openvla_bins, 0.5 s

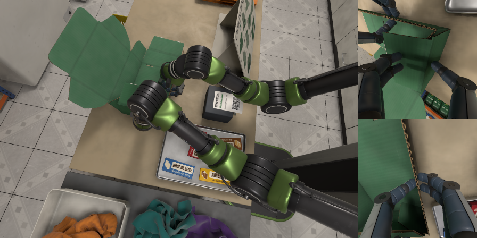R -33 -116 755, -10 32 94, 93 37 -3, 2, tips 0 -10 145, 12 9 146, -12 11 145. L -115 -42 681, -10 -28 95, -25 93 25, 53, tips 0 35 145, 12 -36 147, -12 -34 146. Base. Camera 727, 5 -34 -94

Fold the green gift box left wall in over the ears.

119 99 82 135 120 140 140 128 101 128 128 155 128 128 154 129 128 128 128 128 128 128 103 128 128 128 128 128 128 128 128 128 128 128 128
